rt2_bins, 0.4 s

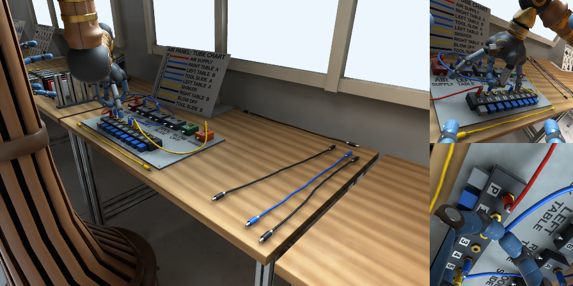R 308 140 93, 0 0 -100, 97 -24 0, 0, tips 0 -8 165, 121 0 174, 0 9 165, -121 0 175. L 122 298 244, 84 -55 2, -19 -26 95, 195, tips 0 110 179, 110 0 179, 0 -109 179, -109 0 179. Camera -220 -1006 505, 63 64 -44, 72 -70 0

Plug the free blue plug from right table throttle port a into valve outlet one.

0 128 128 125 128 128 128 255 128 128 128 128 128 128 128 128 128 128 128 128 128 128 128 128 128 128 0 128 128 128 128 128 128 128 128 128 128 128 128
